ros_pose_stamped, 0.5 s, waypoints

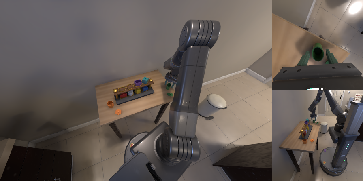R 462 345 861, 0 0 -100, 29 -96 0, 56. Base. Head 54 52. Camera -125 63 1519, 35 50 -79, 81 -58 0
pose: {position: {x: 0.4625, y: 0.3445, z: 0.8613}, orientation: {x: 0.989, y: 0.148, z: 0.002, w: 0.001}}
gripper: {position: 0.0563}
base: {forward: 0.0000, left: 0.0000, turn_left: 0.000}
head: {pan: 0.950, tilt: 0.915}

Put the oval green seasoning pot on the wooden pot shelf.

pose: {position: {x: 0.4620, y: 0.3441, z: 0.8558}, orientation: {x: 0.989, y: 0.148, z: 0.002, w: 0.000}}
gripper: {position: 0.0303}
